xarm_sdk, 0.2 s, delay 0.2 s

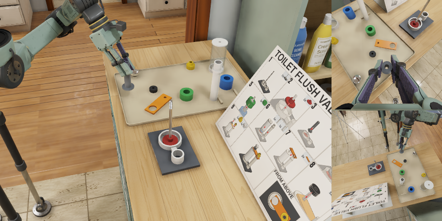R 616 -66 982, 41 -35 -84, -64 -77 0, 21. Base. Camera 513 -931 1565, 19 72 -66, 97 -25 1
arm.set_servo_cartesian([616.0, -65.6, 982.5, 179.8, -32.8, -39.7])
arm.set_gripper_position(145)
base.move(0.0, 0.0, 0.0)

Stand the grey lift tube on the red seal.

arm.set_servo_cartesian([640.4, -142.6, 1037.2, 180.1, -32.8, -38.3])
arm.set_gripper_position(90)
base.move(0.1, -0.1, 0.0)
